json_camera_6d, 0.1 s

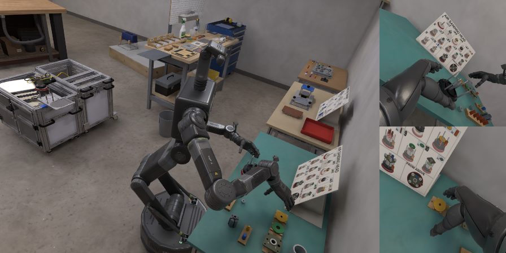R 435 359 1213, -8 73 68, 87 38 -30, 96, tips 15 -12 123, 21 105 124, 4 107 125, -13 107 121, -28 104 102. L 369 164 1521, -3 64 -77, -99 -13 -7, 96, tips 15 12 123, 21 -106 124, 4 -106 125, -13 -107 122, -28 -104 102. Base. Camera 1840, 14 -81 -56
{"right": {"position": [0.435, 0.359, 1.213], "rotation": [0.480, -0.572, 0.665, 0.873, 0.384, -0.300], "gripper": 0.096, "thumb": [0.015, -0.012, 0.123], "index": [0.021, 0.105, 0.124], "middle": [0.004, 0.107, 0.125], "ring": [-0.013, 0.107, 0.121], "little": [-0.028, 0.104, 0.102]}, "left": {"position": [0.369, 0.164, 1.521], "rotation": [0.139, -0.761, -0.634, -0.990, -0.125, -0.066], "gripper": 0.096, "thumb": [0.015, 0.012, 0.123], "index": [0.021, -0.106, 0.124], "middle": [0.004, -0.106, 0.125], "ring": [-0.013, -0.107, 0.122], "little": [-0.028, -0.104, 0.102]}, "base": [0.000, 0.000, 0.000]}

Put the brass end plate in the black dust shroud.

{"right": {"position": [0.468, 0.399, 1.205], "rotation": [0.502, -0.447, 0.740, 0.853, 0.394, -0.342], "gripper": 0.096, "thumb": [0.016, -0.011, 0.123], "index": [0.021, 0.105, 0.125], "middle": [0.004, 0.107, 0.125], "ring": [-0.013, 0.108, 0.121], "little": [-0.028, 0.104, 0.103]}, "left": {"position": [0.369, 0.164, 1.521], "rotation": [0.140, -0.762, -0.633, -0.990, -0.126, -0.066], "gripper": 0.096, "thumb": [0.015, 0.012, 0.123], "index": [0.021, -0.106, 0.124], "middle": [0.004, -0.106, 0.125], "ring": [-0.013, -0.107, 0.122], "little": [-0.028, -0.104, 0.102]}, "base": [0.000, 0.000, 0.000]}
